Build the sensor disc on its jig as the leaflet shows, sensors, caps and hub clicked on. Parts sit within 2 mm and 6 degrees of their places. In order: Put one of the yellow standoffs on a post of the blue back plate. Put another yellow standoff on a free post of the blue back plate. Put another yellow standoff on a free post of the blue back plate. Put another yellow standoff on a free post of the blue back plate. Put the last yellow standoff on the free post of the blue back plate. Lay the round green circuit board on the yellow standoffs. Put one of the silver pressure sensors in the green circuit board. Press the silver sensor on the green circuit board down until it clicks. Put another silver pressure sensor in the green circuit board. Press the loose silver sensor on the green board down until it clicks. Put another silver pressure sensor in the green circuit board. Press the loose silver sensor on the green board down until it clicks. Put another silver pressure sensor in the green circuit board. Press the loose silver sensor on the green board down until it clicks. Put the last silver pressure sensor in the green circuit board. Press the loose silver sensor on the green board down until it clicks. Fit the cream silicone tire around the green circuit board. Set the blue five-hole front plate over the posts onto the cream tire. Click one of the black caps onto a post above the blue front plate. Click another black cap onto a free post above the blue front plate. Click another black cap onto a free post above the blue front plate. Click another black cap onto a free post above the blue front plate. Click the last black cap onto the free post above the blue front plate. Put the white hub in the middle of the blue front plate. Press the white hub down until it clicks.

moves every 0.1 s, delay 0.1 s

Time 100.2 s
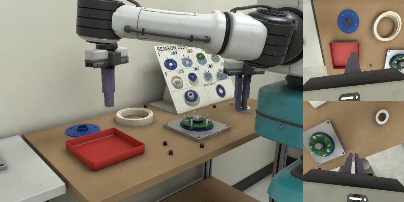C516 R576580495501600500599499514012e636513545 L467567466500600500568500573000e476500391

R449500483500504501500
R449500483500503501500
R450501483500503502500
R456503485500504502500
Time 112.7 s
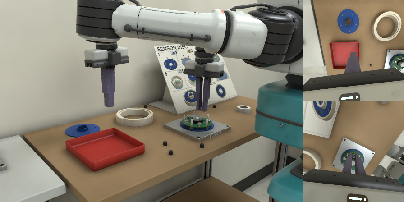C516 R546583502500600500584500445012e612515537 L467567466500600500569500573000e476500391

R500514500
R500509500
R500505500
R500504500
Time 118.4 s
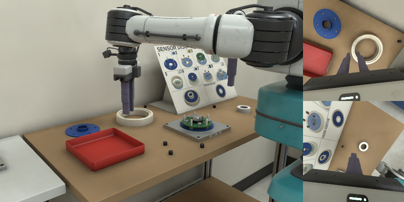C516 R582570544500600500584500445000e658509545 L479584501500600500533500594027e484506427

R513496515
R506498507
R502500502
hold
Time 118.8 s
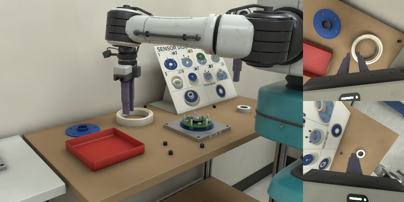C516 R590567553500600500584500445000e664509544 L479584501500600500533500594027e484506427

hold
hold
L500505500
L499511500
L499515500
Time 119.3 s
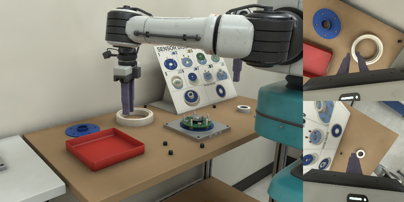C516 R590567553500600500584500445000e664509544 L479586501500600500533500594027e484507427

L500515500
L501512500
L500507500
L500504499
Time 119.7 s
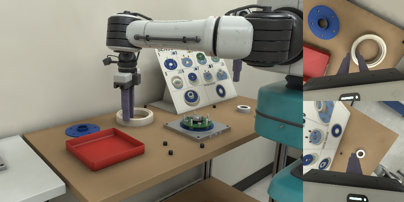C516 R590567553500600500584500445000e664509544 L479591501500600500533500594027e484510427

hold
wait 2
L500500500500500500473
hold
hold
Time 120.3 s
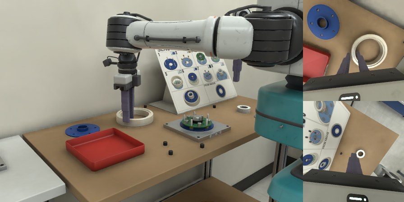C516 R590567553500600500584500445000e664509544 L479592501500600500533500594027e484510427

hold
hold
hold
L500496500
L500489500
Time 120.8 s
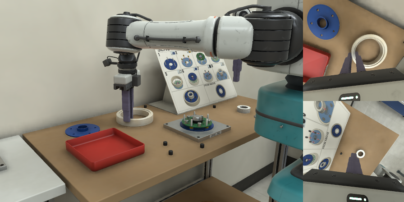C516 R590567553500600500584500445000e664509544 L479592501500600500533500594015e484510427

L501477501500500500500
L503467500
L513465496500498500500
L527472490500495500500
